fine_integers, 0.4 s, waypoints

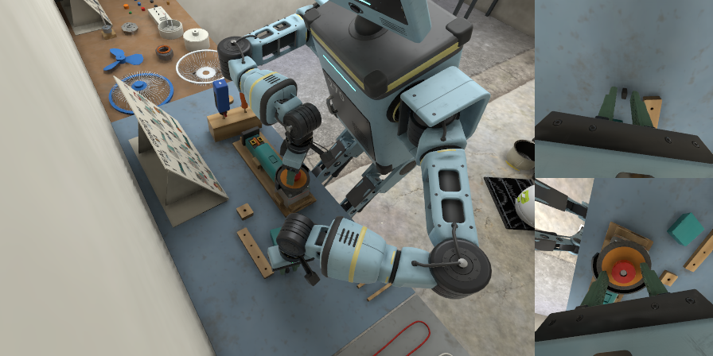R 323 112 126, 0 0 -100, 71 71 0, 56. L 439 336 24, 0 1 -100, 99 -11 0, 25. Base. Camera 633 588 861, -25 -54 -81, -92 39 3
32311,11245,12650,-12032,-28979,-6,5628,43923,33585,2428,-23418,-20901,-76,2485,0,0,0

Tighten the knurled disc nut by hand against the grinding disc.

32275,11241,12653,-12045,-28973,-4,5028,43920,33584,2429,-23419,-20900,-76,2485,-1,3,0
